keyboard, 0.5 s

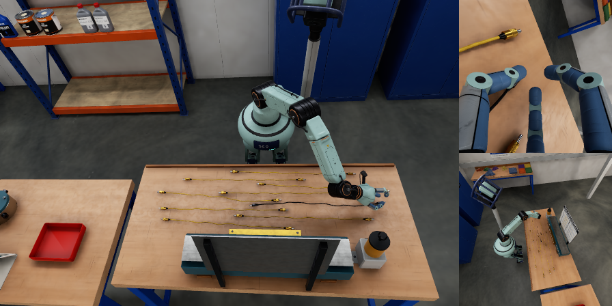R 559 1254 701, 84 53 10, 37 -42 -83, 27, tips 0 -22 147, 19 11 146, -19 10 146. Base. Camera 1310, -8 78 62, 100 10 0

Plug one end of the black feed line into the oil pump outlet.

> f25 w1
